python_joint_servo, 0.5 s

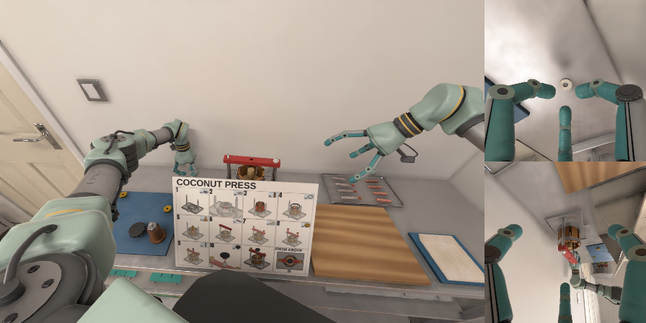R joints 90 23 -74 61 -101 99 38, 629 -63 285, 0 56 -83, -86 42 28, 130, tips 0 -73 147, 63 36 147, -63 36 147. L joints 76 52 -93 48 -113 87 -12, 549 536 36, -1 0 -100, 96 29 0, 30, tips 0 24 133, 20 -12 133, -20 -12 133. Torso joints 441. Base. Head 26 40. Camera 104 39 636, 69 33 -65, 44 -90 0
right.servo_j([1.568, 0.405, -1.300, 1.057, -1.767, 1.727, 0.655])
right.gripper.move(0.130)
right.move_thumb(0.000, -0.073, 0.147)
right.move_index(0.063, 0.036, 0.147)
right.move_middle(-0.063, 0.036, 0.147)
left.servo_j([1.323, 0.908, -1.626, 0.842, -1.965, 1.524, -0.217])
left.gripper.move(0.030)
left.move_thumb(0.000, 0.024, 0.133)
left.move_index(0.020, -0.012, 0.133)
left.move_middle(-0.020, -0.012, 0.133)
torso.move(0.441)
base.move(0.000, 0.000, 0.000)
head.move(0.451, 0.700)

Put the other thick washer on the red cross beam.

right.gripper.move(0.129)
right.move_thumb(0.000, -0.073, 0.146)
right.move_middle(-0.063, 0.037, 0.147)
left.servo_j([1.240, 0.868, -1.599, 0.776, -1.938, 1.439, -0.213])
left.gripper.move(0.031)
left.move_index(0.020, -0.012, 0.132)
